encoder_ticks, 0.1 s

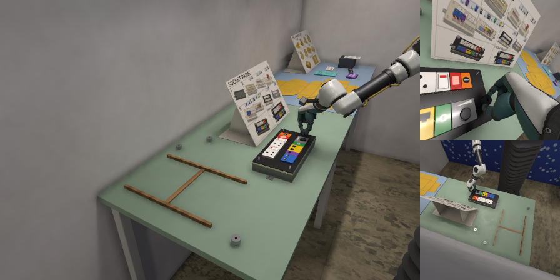R joints -35 61 90 15 -55 103, 247 -642 70, 0 0 -100, 25 -97 0, 10, tips 15 29 124, 16 63 125, 7 44 65, -10 41 58, -22 41 53. Torso joints 454. Base. Camera 667 354 599, -2 -87 -48, -100 5 -4
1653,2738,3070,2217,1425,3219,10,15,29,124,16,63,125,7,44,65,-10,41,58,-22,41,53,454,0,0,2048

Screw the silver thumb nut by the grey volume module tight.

1654,2737,3069,2217,1425,3218,0,16,37,122,17,54,123,7,45,63,-10,42,56,-21,41,52,454,0,0,2048
